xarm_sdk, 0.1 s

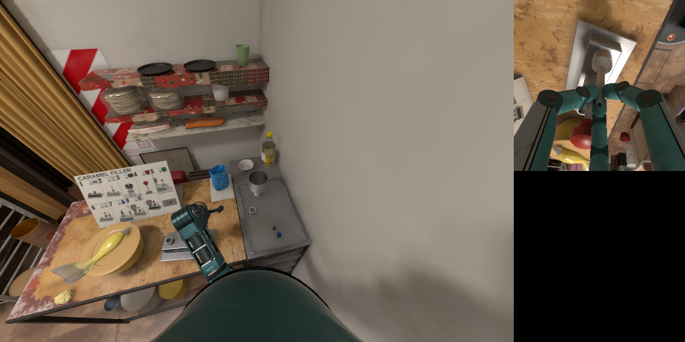R 415 249 1020, -2 17 -98, -99 11 4, 5, tips 0 -11 152, 11 6 151, -8 5 152. Base. Head 0 48. Camera 109 1 1733, 67 0 -74, 0 -100 0
arm.set_servo_cartesian([415.4, 248.8, 1019.6, 177.7, 9.8, -96.7])
arm.set_gripper_position(30)
arm.move_thumb(0.0, -10.6, 151.7)
arm.move_index(10.8, 6.2, 151.2)
arm.move_middle(-8.3, 4.8, 151.9)
base.move(0.0, 0.0, 0.0)
head.move(0.1, 48.0)

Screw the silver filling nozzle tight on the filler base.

arm.set_servo_cartesian([415.2, 248.7, 1020.4, 173.8, 7.7, -124.7])
arm.set_gripper_position(0)
arm.move_thumb(0.0, 1.1, 145.2)
arm.move_index(-3.5, -2.1, 142.4)
arm.move_middle(7.9, -4.0, 141.6)
